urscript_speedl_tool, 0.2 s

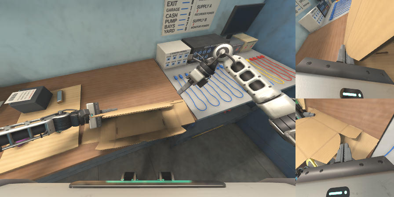R 155 358 321, -55 82 -13, 58 49 65, 2. L -169 447 269, 82 36 45, 16 61 -78, 2. Base. Head 0 52. Camera 495, 0 79 62, 100 0 0

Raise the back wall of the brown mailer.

speedl(in_tool([0.134, 0.025, 0.042, 0.16, -0.19, 0.60]), a=5) # right
rq_move(255) # right
speedl(in_tool([0.000, 0.016, 0.000, 0.15, 0.00, 0.27]), a=5) # left
rq_move(255) # left
set_base([0.000, 0.000, 0.00])
set_head([0.00, 0.00])
